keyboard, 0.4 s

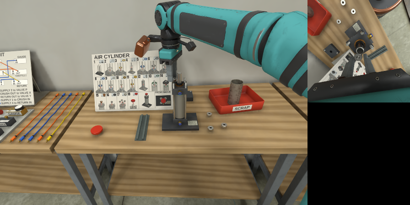R 47 314 647, 1 100 0, -46 0 -89, 28. Base. Camera 539, -5 56 83, 100 9 0

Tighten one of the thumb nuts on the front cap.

> q1 x10
